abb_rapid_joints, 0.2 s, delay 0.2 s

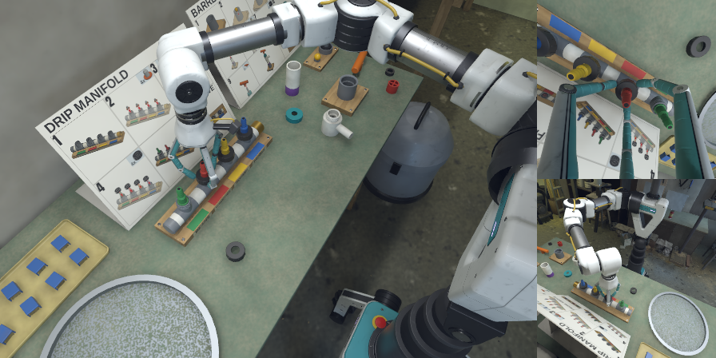R joints 99 16 -95 68 -86 87 142, 624 23 78, 1 0 -100, 0 100 0, 43, tips 0 -28 198, 25 14 199, -23 15 199. Torso joints 279. Base. Camera 223 403 827, 29 -49 -82, -85 -52 1
MoveAbsJ [99.0,15.8,-95.2,68.3,-85.9,87.1,142.3], vmax, fine, tool0;
g_MoveTo 42.9;
Set_thumb [0.0,-27.9,198.5];
Set_index [24.7,13.8,199.0];
Set_middle [-23.0,14.7,199.1];
Set_torso [278.7];
Set_base [0.0,0.0,0.0];

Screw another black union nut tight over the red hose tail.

MoveAbsJ [98.3,15.9,-94.0,68.5,-87.1,87.7,83.4], vmax, fine, tool0;
g_MoveTo 46.5;
Set_thumb [0.0,-29.2,199.5];
Set_index [25.7,14.8,199.0];
Set_middle [-26.0,15.7,199.1];
Set_base [0.0,0.2,0.0];
